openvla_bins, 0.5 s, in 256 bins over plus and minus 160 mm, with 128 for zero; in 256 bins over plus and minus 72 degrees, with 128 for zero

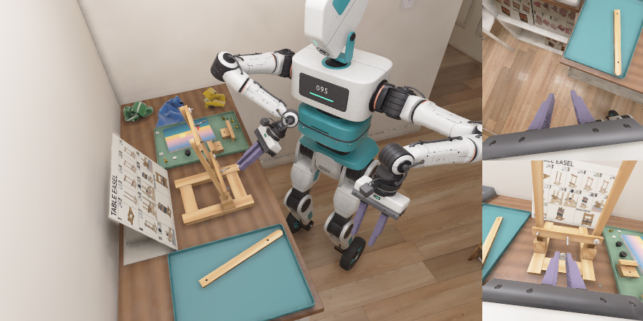R 2 17 1303, -68 66 32, -29 -65 71, 16. L 344 211 948, -10 83 54, -69 -45 56, 42. Base. Camera 1042, -9 -72 -69

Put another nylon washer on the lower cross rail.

132 164 91 118 106 152 24 128 128 128 128 128 128 83 128 128 128
